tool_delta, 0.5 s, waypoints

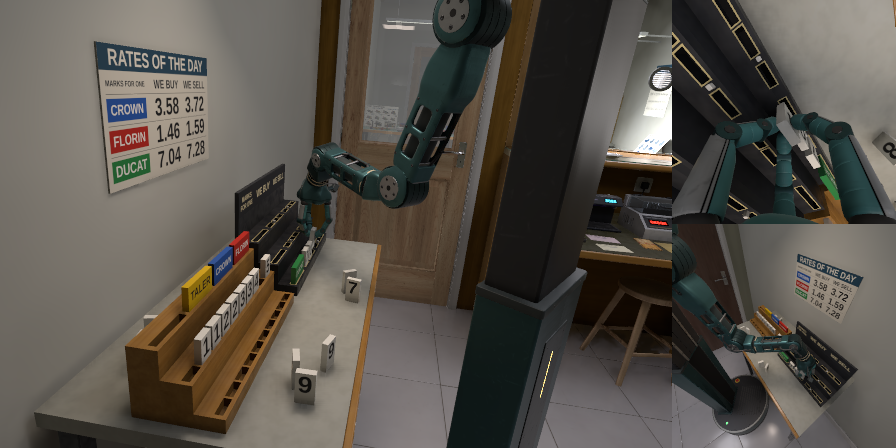R -42 413 1173, -3 100 0, 36 1 -93, 12, tips 0 -13 150, 15 9 153, -10 6 150. Base. Camera 503, 2 31 95, 100 -7 0

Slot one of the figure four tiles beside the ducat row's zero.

R500502516502503501488t500503499i488493494m505497497 B500500500
